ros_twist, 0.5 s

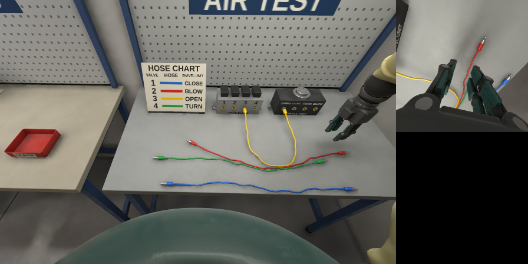R 594 -540 970, 0 1 -100, -97 -25 0, 35. Base. Camera 127 2 1523, 63 1 -77, 2 -100 0

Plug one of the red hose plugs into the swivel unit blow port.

twist: {linear: {x: -0.041, y: -0.123, z: -0.082}, angular: {x: -0.01, y: 0.00, z: -0.23}}
gripper: {position: 0.035}
cmd_vel: {linear: {x: 0.000, y: 0.000}, angular: {z: 0.000}}
